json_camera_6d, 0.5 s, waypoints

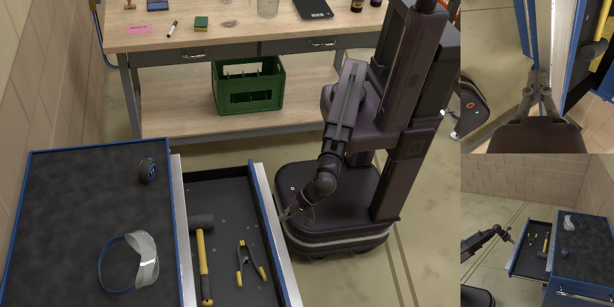R 171 215 1492, -62 62 48, -77 -37 -52, 0. Camera 2041, 0 -70 -72
{"arm": {"position": [0.171, 0.215, 1.492], "rotation": [0.153, 0.691, -0.706, -0.769, -0.365, -0.524], "gripper": 0.000}}

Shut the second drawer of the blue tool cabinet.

{"arm": {"position": [0.063, 0.228, 1.478], "rotation": [0.151, 0.692, -0.706, -0.767, -0.369, -0.526], "gripper": 0.000}}
